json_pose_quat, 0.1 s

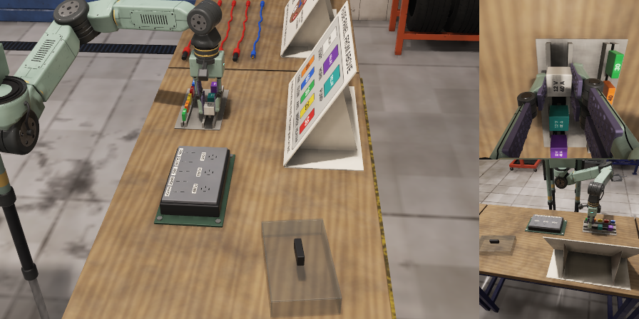R 689 208 934, 0 0 -100, -99 11 0, 27. Base. Camera 771 -1219 1757, 0 82 -58, 100 -1 -2
{"arm": {"position": [0.689, 0.208, 0.934], "rotation": [0.002, -0.668, 0.744, 0.001], "gripper": 0.027}, "base": [0.000, 0.000, 0.000]}

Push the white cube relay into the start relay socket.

{"arm": {"position": [0.689, 0.208, 0.945], "gripper": 0.019}}
